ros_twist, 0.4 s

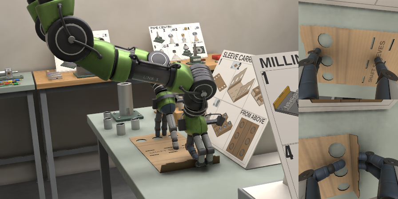R 468 -239 850, -2 -18 -98, -11 -98 18, 18, tips 0 -14 123, 12 21 130, -12 21 130. L 483 -10 866, 1 1 -100, -12 -99 -1, 126, tips 0 75 145, 12 -74 147, -12 -74 147. Base. Camera -78 -1244 1284, 37 90 -21, 92 -39 -6

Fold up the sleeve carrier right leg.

right_twist: {linear: {x: 0.002, y: 0.015, z: 0.013}, angular: {x: -0.20, y: 0.02, z: 0.00}}
right_gripper: {position: 0.025}
right_thumb: {thumb_x: 0.000, thumb_y: -0.003, thumb_z: 0.002}
right_index: {index_x: 0.000, index_y: 0.005, index_z: -0.002}
right_middle: {middle_x: 0.000, middle_y: 0.006, middle_z: 0.000}
left_twist: {linear: {x: 0.000, y: -0.001, z: 0.000}, angular: {x: 0.00, y: 0.00, z: 0.00}}
left_gripper: {position: 0.117}
left_thumb: {thumb_x: 0.000, thumb_y: 0.000, thumb_z: 0.000}
left_index: {index_x: 0.000, index_y: 0.000, index_z: 0.000}
left_middle: {middle_x: 0.000, middle_y: 0.000, middle_z: 0.000}
cmd_vel: {linear: {x: 0.000, y: 0.000}, angular: {z: 0.000}}
